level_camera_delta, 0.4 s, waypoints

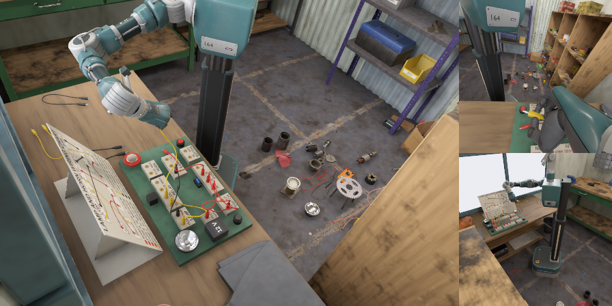R -134 797 836, -9 91 40, 97 0 22, 0, tips 18 35 105, 19 57 107, 6 44 63, -10 43 56, -22 42 51. Base. Camera 1791, 10 74 67, 99 -14 0

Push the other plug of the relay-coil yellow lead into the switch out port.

R609465465495542500499t501508496i502492496m500500500r500499500l501500500 B500500500
